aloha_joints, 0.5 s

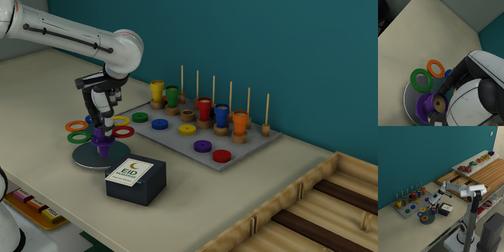R joints 14 -9 124 20 81 -133, 450 55 131, 8 3 -100, 22 98 4, 22, tips 21 37 176, 21 97 177, 9 64 89, -15 61 79, -31 60 72. Torso joints 426. Base. Camera -351 -1011 779, 66 61 -44, 68 -73 0
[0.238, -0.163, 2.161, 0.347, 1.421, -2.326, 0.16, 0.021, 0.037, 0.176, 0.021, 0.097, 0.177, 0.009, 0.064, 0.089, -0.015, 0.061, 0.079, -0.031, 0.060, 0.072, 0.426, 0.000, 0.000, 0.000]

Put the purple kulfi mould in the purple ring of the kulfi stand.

[0.240, -0.146, 2.192, 0.381, 1.373, -2.351, 0.05, 0.022, 0.053, 0.172, 0.024, 0.082, 0.174, 0.009, 0.064, 0.089, -0.015, 0.062, 0.079, -0.031, 0.060, 0.072, 0.426, 0.000, 0.000, 0.000]
